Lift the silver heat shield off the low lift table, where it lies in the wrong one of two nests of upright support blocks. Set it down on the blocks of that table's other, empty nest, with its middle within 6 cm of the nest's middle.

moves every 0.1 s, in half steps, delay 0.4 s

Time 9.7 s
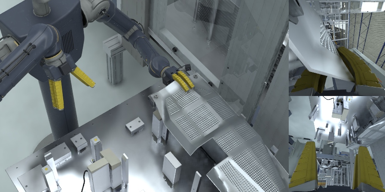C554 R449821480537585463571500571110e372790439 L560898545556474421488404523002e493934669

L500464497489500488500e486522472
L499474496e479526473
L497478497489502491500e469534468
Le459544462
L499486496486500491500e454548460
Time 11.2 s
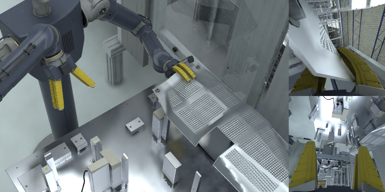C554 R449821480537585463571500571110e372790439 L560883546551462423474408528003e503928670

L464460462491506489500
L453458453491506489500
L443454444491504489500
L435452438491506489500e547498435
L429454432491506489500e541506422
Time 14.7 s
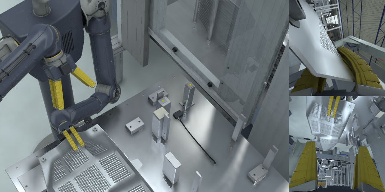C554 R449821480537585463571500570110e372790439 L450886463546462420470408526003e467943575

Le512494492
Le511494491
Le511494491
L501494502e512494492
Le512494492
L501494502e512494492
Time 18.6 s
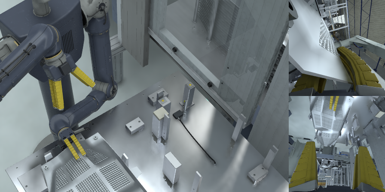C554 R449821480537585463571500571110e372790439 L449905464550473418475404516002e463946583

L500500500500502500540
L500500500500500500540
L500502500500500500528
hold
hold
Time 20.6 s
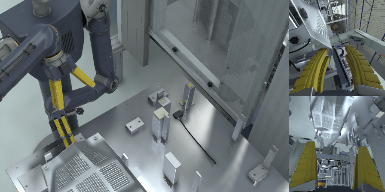C554 R449821480537585463571500571110e372790439 L433903484537474411479404519051e465950597

L481488514492514497500e530492492
L491494508496508498500e519494497
L497498503e507498499
Le503498497
hold
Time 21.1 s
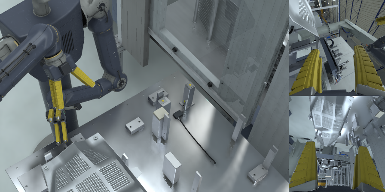C554 R449821480537585463571500571110e372790439 L422897492516461409482408536100e475949598

hold
hold
hold
hold
hold
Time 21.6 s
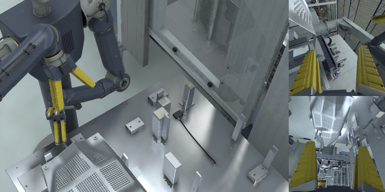C554 R449821480537585463571500571110e372790439 L421896493512460409483409538110e478948598

L499502498
hold
hold
hold
hold
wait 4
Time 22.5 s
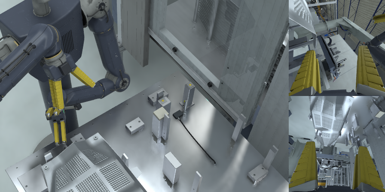C554 R449821480537585463571500571110e372790439 L421897493512460409483409538110e478948598

hold
hold
hold
hold
hold
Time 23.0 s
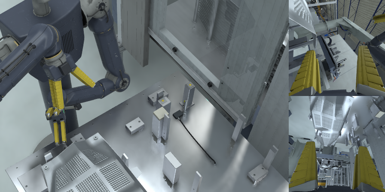C554 R449821480537585463571500571110e372790439 L421897493512460409483409538110e478948598

done
